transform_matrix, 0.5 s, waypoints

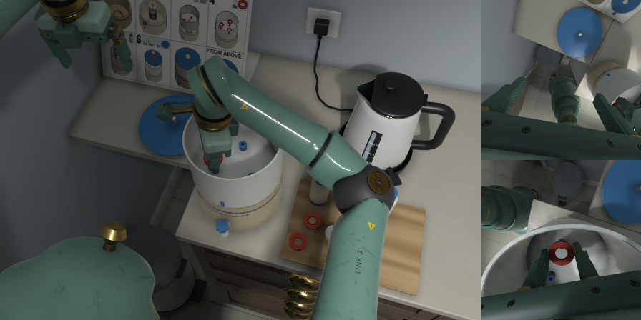R 477 -22 195, -5 13 -99, 93 36 0, 38. L 560 190 353, 0 0 -100, 0 -100 0, 110. Camera 60 -184 919, 49 12 -86, 14 -99 -6
right matrix: -0.358 0.932 -0.053 0.477 0.923 0.362 0.132 -0.022 0.143 -0.002 -0.990 0.195; gripper: 0.038
left matrix: 1.000 0.001 -0.001 0.560 0.001 -1.000 0.000 0.190 -0.001 0.000 -1.000 0.353; gripper: 0.110

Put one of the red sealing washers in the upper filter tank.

right matrix: -0.358 0.932 -0.054 0.477 0.923 0.362 0.132 -0.020 0.143 -0.002 -0.990 0.167; gripper: 0.033
left matrix: 1.000 0.001 0.000 0.560 0.001 -1.000 0.000 0.189 0.000 0.000 -1.000 0.352
